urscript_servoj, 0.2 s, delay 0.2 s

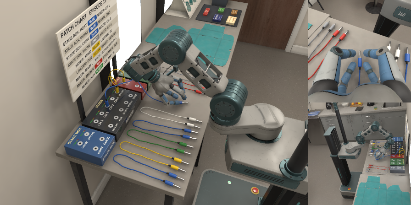R joints -26 30 46 96 63 68 -127, 428 -100 897, -65 -28 -71, 17 85 -50, 37, tips 0 -28 157, 28 0 158, 0 28 157, -28 0 157. Torso joints 587. Base. Camera 215 845 1758, 24 -69 -68, -94 -35 2
servoj([-0.4458, 0.5266, 0.8093, 1.6710, 1.0932, 1.1866, -2.2136])
rq_move(196)
set_thumb([0.000, -0.028, 0.157])
set_index([0.028, 0.000, 0.158])
set_middle([0.000, 0.028, 0.157])
set_ring([-0.028, 0.000, 0.157])
set_torso([0.587])
set_base([0.000, 0.000, 0.0000])

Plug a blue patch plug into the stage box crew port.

servoj([-0.4627, 0.5540, 0.8233, 1.6740, 1.0557, 1.1704, -2.1802])
set_ring([-0.029, 0.000, 0.157])
